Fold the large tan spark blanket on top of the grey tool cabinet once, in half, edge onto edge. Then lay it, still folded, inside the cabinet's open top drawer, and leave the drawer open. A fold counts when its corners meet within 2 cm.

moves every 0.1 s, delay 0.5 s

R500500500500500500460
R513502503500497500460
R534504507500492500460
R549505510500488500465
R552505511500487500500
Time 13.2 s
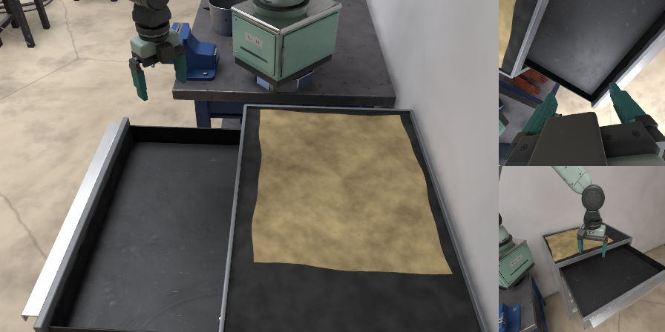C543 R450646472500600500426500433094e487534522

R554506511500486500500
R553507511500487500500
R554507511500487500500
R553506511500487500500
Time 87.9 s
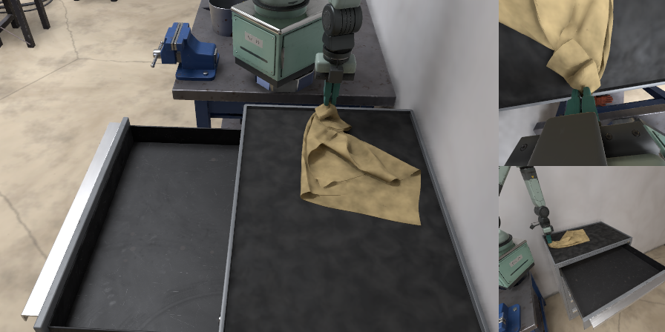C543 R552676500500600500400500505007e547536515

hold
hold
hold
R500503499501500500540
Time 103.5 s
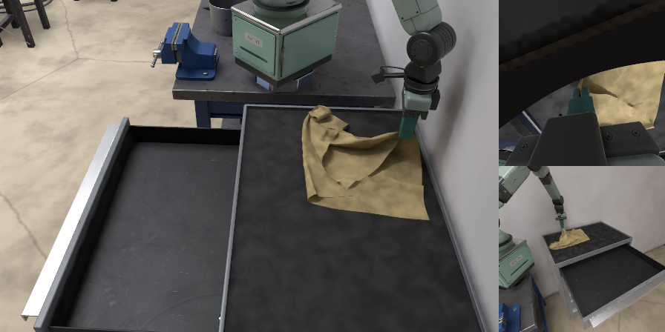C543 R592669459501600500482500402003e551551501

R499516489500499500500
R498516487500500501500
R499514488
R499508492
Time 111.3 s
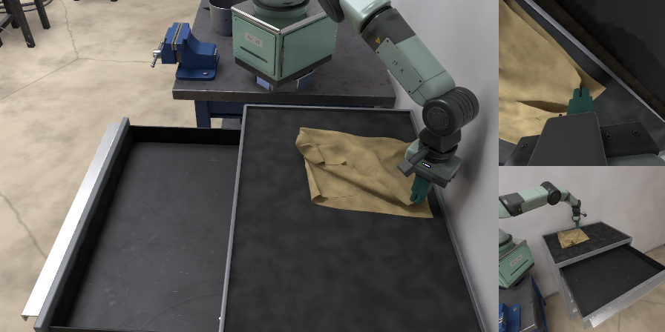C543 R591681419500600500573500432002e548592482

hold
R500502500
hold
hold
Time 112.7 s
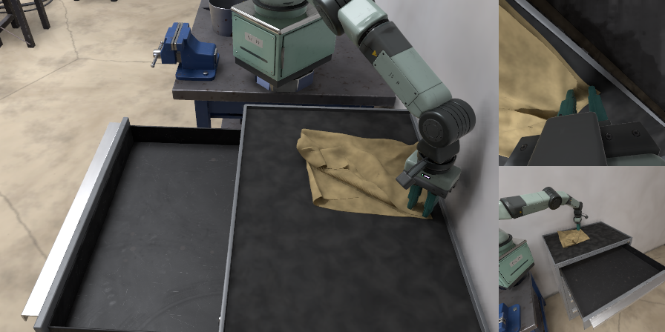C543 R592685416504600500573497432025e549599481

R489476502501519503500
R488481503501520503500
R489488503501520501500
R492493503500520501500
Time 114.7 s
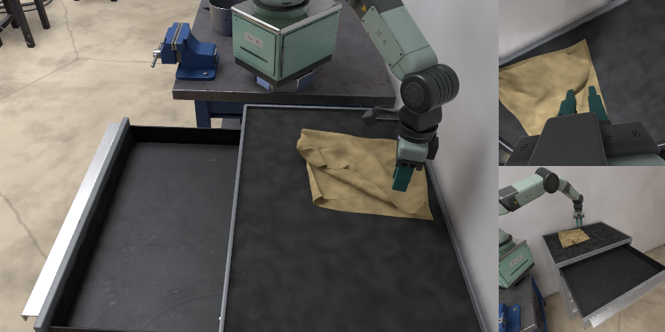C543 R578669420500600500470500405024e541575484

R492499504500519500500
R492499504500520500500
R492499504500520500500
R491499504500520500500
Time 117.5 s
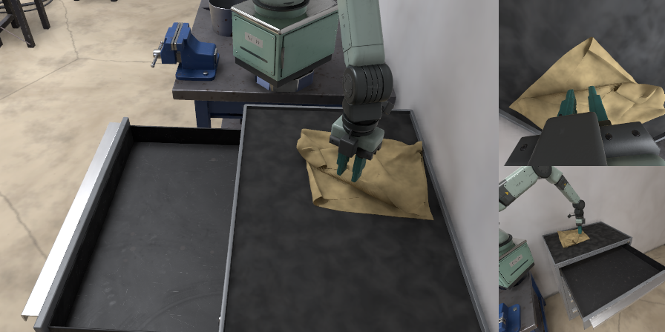C543 R554674431500600500420500560024e542561491

R501520495
R501515497
R500511498
R500505499500500500500
hold
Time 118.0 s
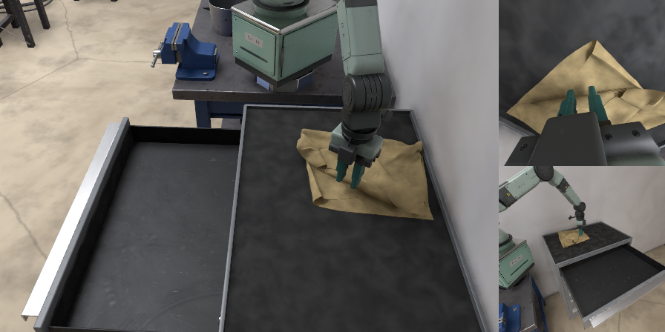C543 R554679430500600500420500560024e542564489

hold
R500501501500500500490
R499501501500500500490
R498501501500500500490
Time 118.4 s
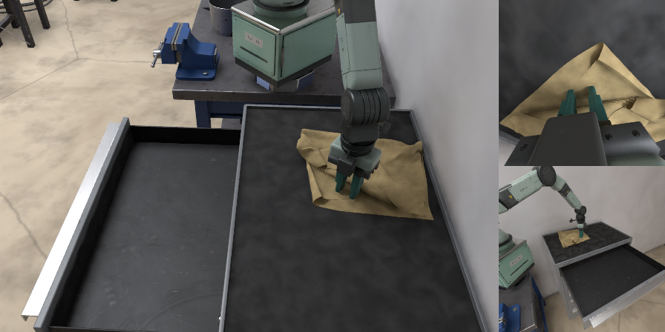C543 R554685428500600500420500560024e543570487

R498501502500500500493
R498501502500500500495
R498500502
R498496502
R497490502
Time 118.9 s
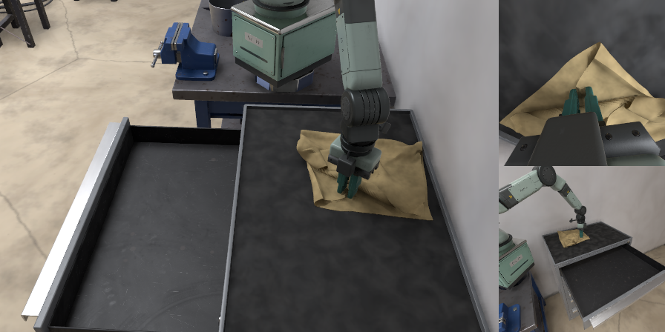C543 R554685428500600500420500560015e543570487

R497486502
R497487502
R499491501
hold
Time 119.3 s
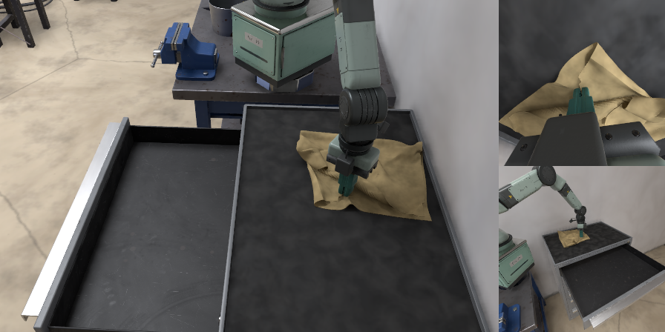C543 R553685429501600500420501560003e542570487

R500500501
hold
R499499500
R496493499
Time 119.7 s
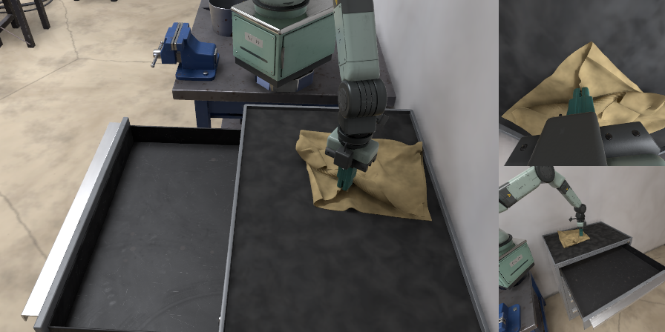C543 R552680430500600500420500560003e542566488

R493486500
R491483500
R492484500
R495490500
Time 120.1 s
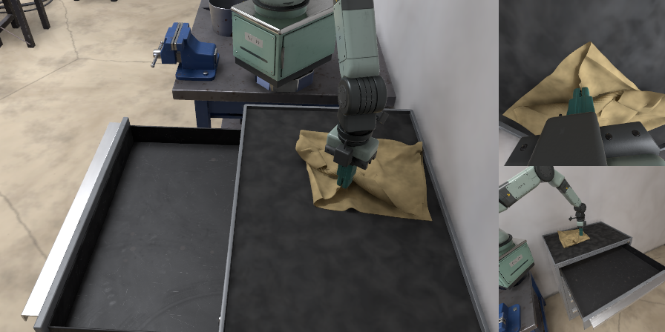C543 R552680430500600500420500560003e542565489

R498496500
hold
R500500500
hold
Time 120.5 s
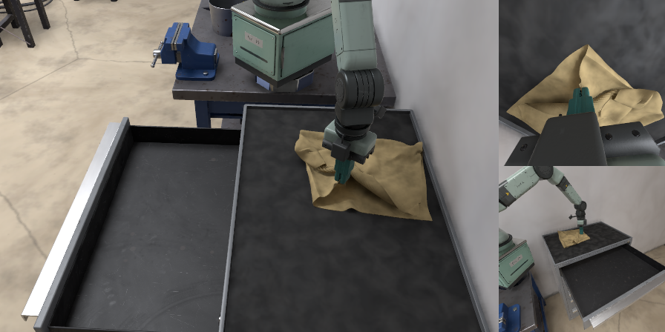C543 R550675430500600500420500560003e540562490

hold
hold
R494492499500492500500
R488485497500484500500
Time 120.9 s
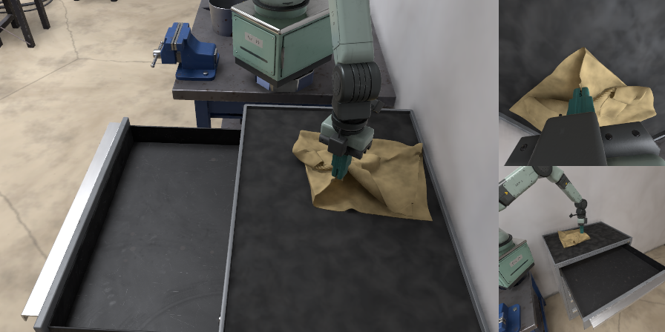C543 R548672430500600500420500560003e539560491

R484480496500480500500
R484481496500480500500
R483483496500480500500
R482486496500480500500
R482491497500480500500
R482494498500480500500
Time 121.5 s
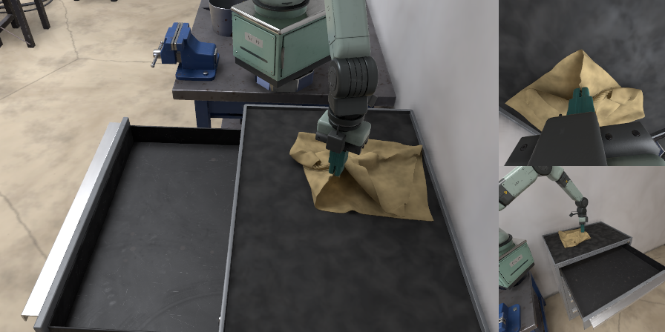C543 R545669429500600500412500548003e537558491

R482497498500481500500
R481500499500481500500
R479504499500480500500
R479507499500480500500
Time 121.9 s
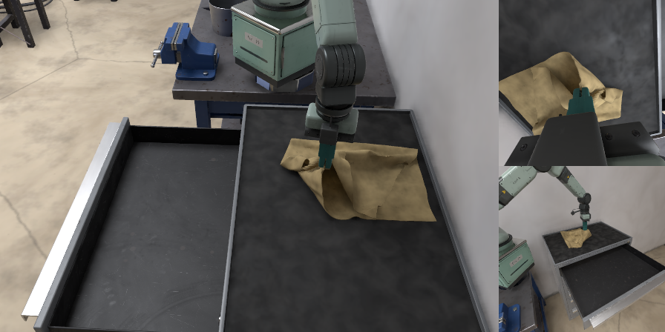C543 R538662427500600500402500520003e530555492

R479509499500480501500
R481511500500480500500
R482513501500481500500
R481516502500481500500
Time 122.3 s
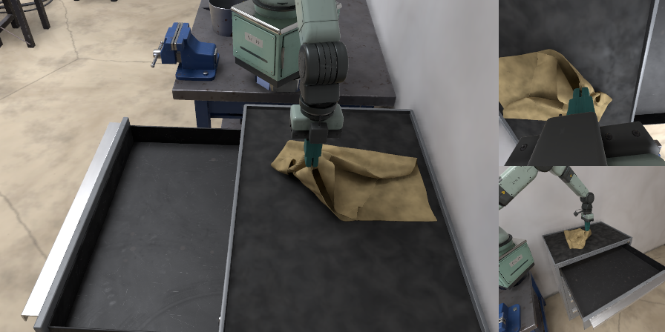C543 R531661427500600500400500493003e523554492

R481520503500480500500
R481524505500480500500
R483525505500481500500
R484525505500482500500
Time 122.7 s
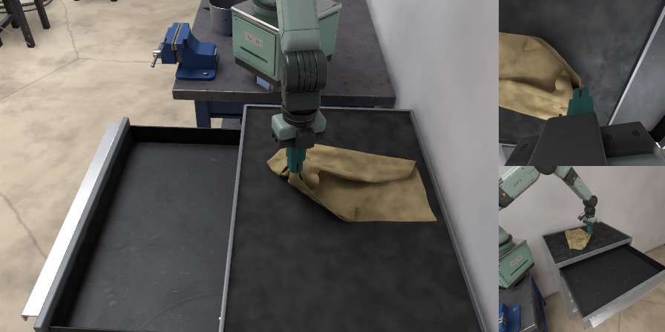C543 R522665426500600500407500464003e516557491

R489517503500488500500
hold
R500500500
hold
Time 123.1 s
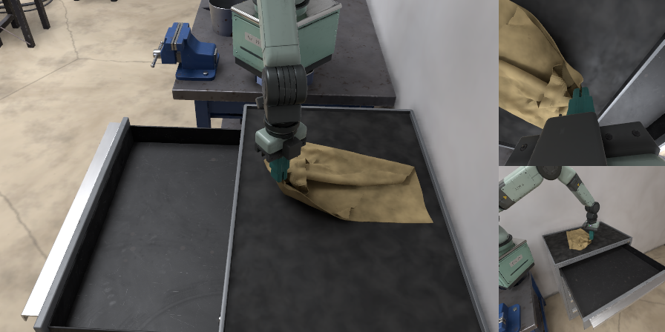C543 R515674427500600500420500440003e509561489

hold
hold
R495502489500501500500
R491504479500502500500e494519493
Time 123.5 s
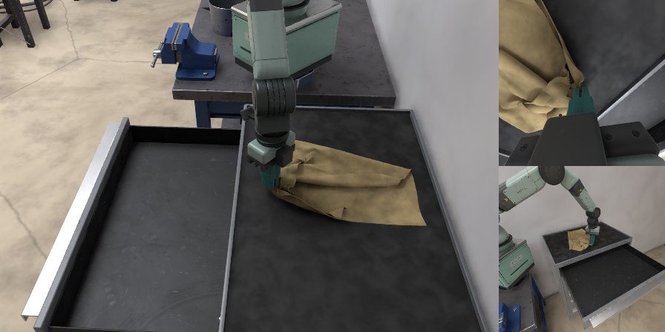C543 R511680428500600500430500429003e505565488

R489506474500504500500e494525491
R490505476500504500500
R493503485
hold
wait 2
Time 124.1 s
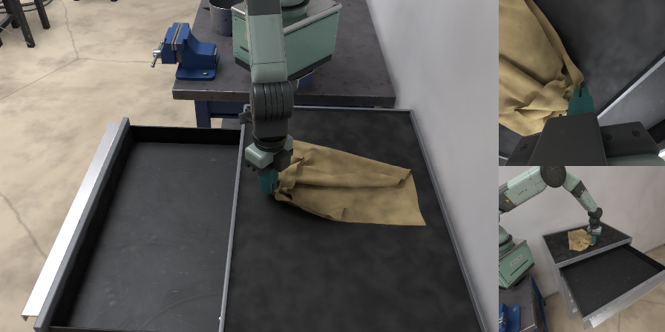C543 R510680424500600500429500430003e504569486

hold
hold
hold
hold
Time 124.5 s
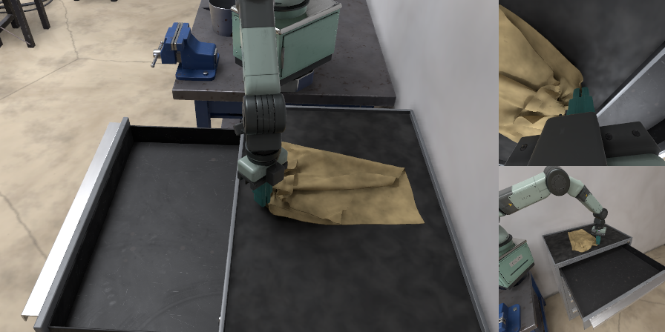C543 R507682418500600501426501433003e503575484

hold
R500500499
R500502499
R499505499
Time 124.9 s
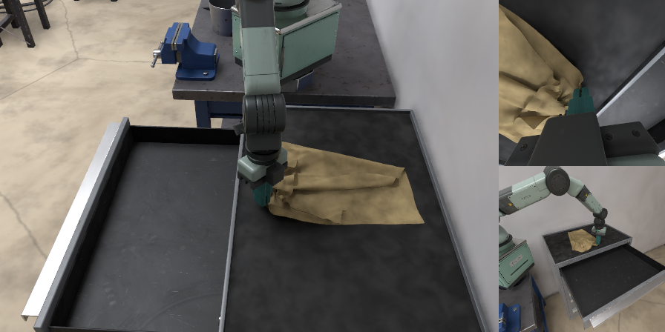C543 R507682418500600501426500433003e503575484

R499507499
R498506499
R499504499
hold
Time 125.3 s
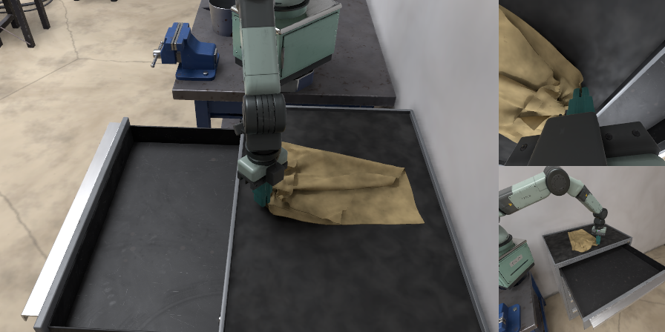C543 R507682418500600500426500433003e503575484

hold
hold
R500499500500500500540
R499499499500500500540
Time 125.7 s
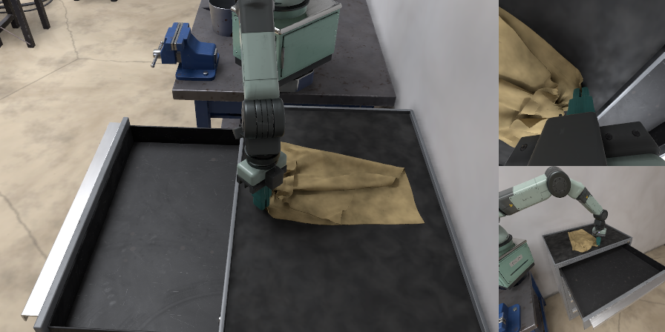C543 R506684417500600501426501433003e503577483

R498500498500500500540
R498500498500500500536
R498500499
R498500499
R496500496
R493497494
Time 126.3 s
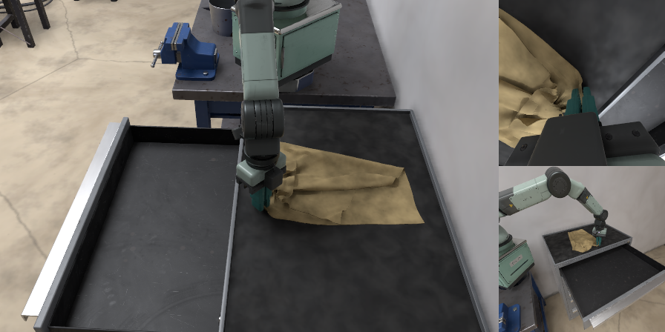C543 R506684417500600501426500433015e503577483

R492489493
R495480496
R499470501499502500500
R504466510500504500500
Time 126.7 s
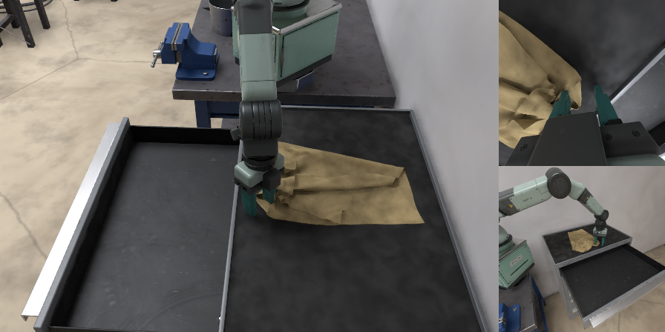C543 R505684416500600501426500433044e502578483

R510468522500508500500
R517474534500512500500
R520477540500514500500
R521478542501514500500
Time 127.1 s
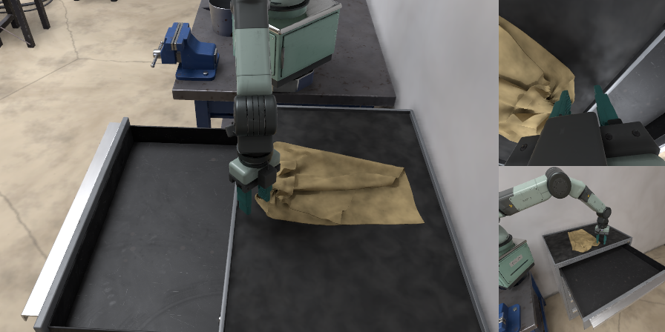C543 R503680414500600500426500433044e501578483

R521478541501514500500
R521478541501514500500
R520479541500514500500
R518482538500513500500
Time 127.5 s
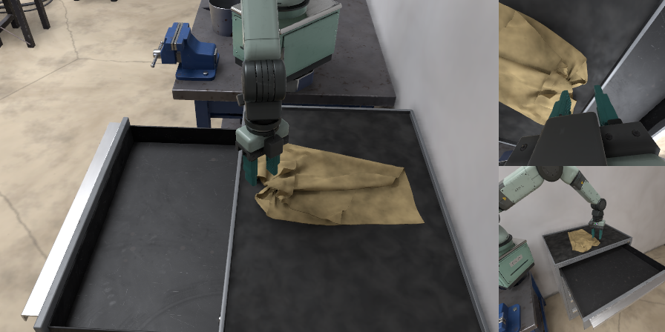C543 R506667422500600500419500441044e503562490

R512489524501508500500
R505495509
hold
hold
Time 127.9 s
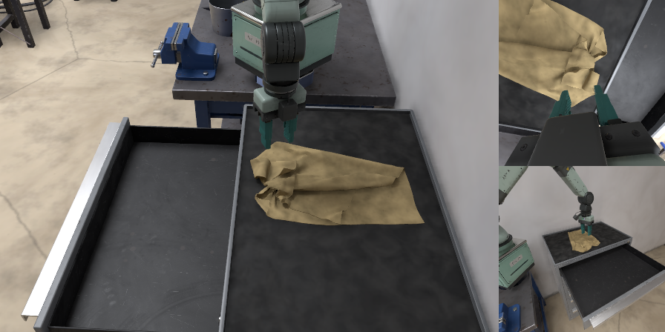C543 R516657442500600500408500461044e510545501

R500503498500492500484
R500505496500484500500
R499505495500480500500
R499505494500480500500
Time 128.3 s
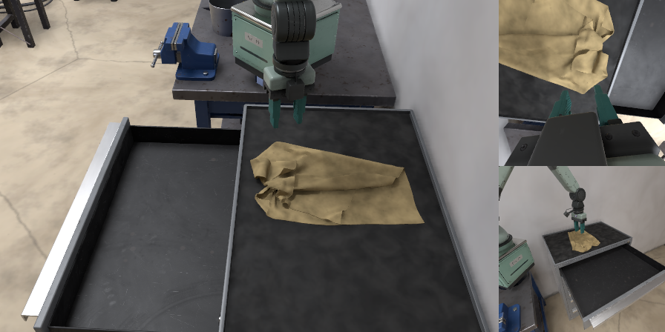C543 R520653450500600500405500470044e514537508

R500506495500480500500
R500506495500480500500e489507495
R500505495500481500500
R500505494500481500500
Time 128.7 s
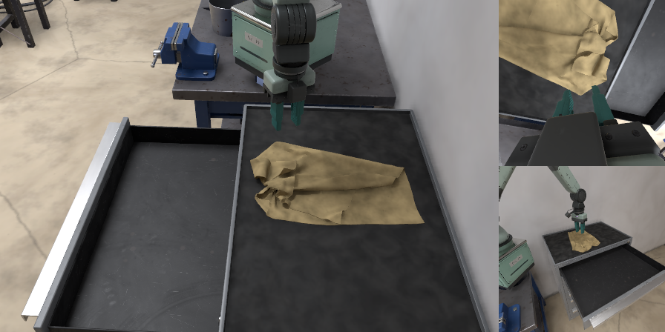C543 R520654449500600500410500457029e513538507

R500505494500480500500
R500506495500480500500
R500506495500480500500
R500506495500480500500
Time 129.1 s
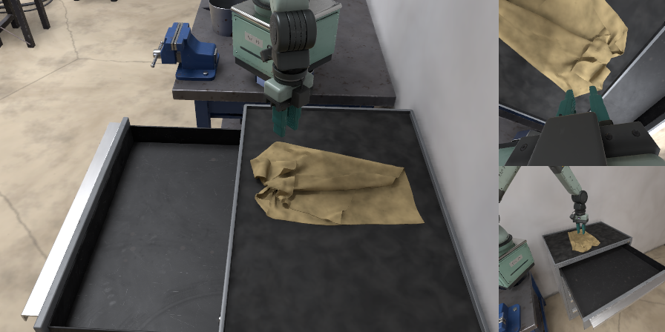C543 R520656447500600500426500433028e509540505

R499505495500480500500
R500505495500481499500
R500505494500481500500
R500505494500481500500
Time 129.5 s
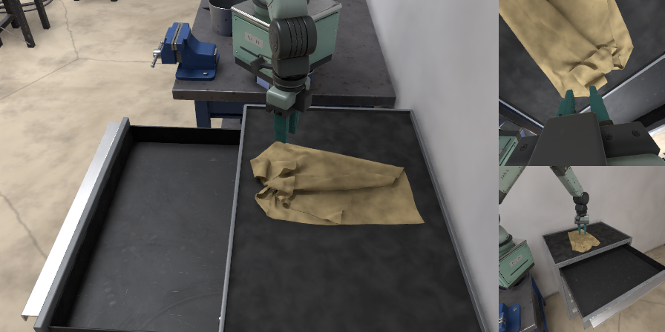C543 R520659445499600500447500415028e506543503

R499505494499480500500
R499506495500480500500
R500505495500480500500
R500505495500481500500
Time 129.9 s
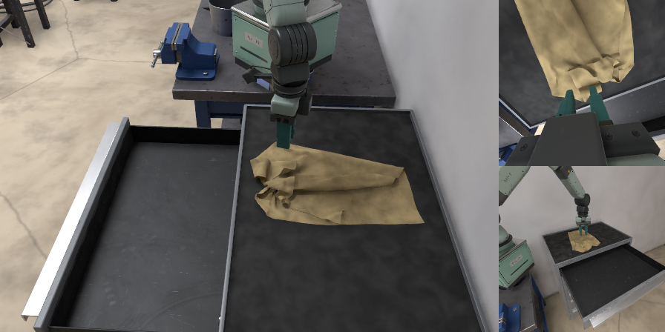C543 R520660443500600500470500405028e503546501

R500506495500481500500
R500506495500481500500
R500506496500480500500
R500506497500481500500
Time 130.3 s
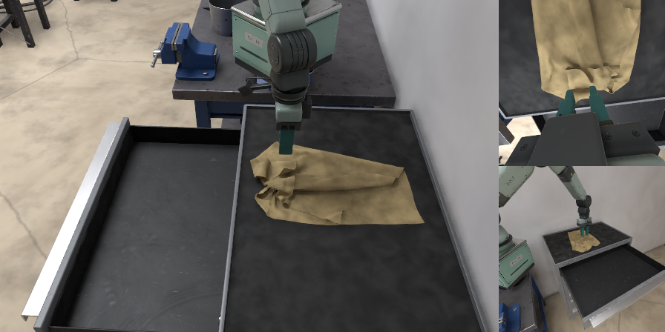C543 R520663440500600500502500400028e501550499

R500509496500484500500
R500514496500488500500
R500520497500493500500
R500524499
